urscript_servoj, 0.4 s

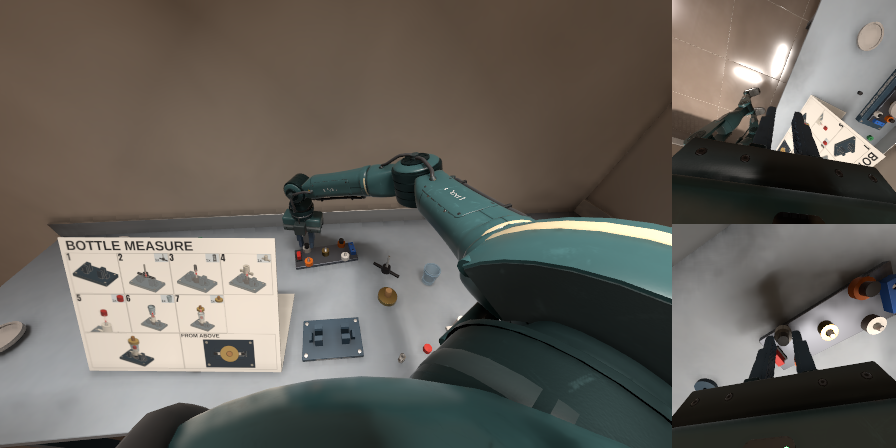R joints 79 34 -101 64 -91 71 -105, 567 -261 47, 0 -2 -100, -69 -72 1, 24. L joints 127 66 -113 93 -75 100 93, 441 396 335, -1 0 -100, 93 -38 -1, 24. Torso joints 483. Base. Head -35 41. Camera 99 -48 569, 62 -43 -66, -57 -82 0
servoj([1.3844, 0.5902, -1.7690, 1.1123, -1.5946, 1.2390, -1.8323]) # right
rq_move(200) # right
servoj([2.2127, 1.1567, -1.9761, 1.6310, -1.3088, 1.7517, 1.6308]) # left
rq_move(200) # left
set_torso([0.483])
set_base([0.000, 0.000, 0.0000])
set_head([-0.6113, 0.7169])

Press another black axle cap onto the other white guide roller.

servoj([1.4708, 0.7385, -1.7586, 1.3442, -1.5931, 1.3159, -1.7596]) # right
set_base([0.000, 0.000, 0.0002])
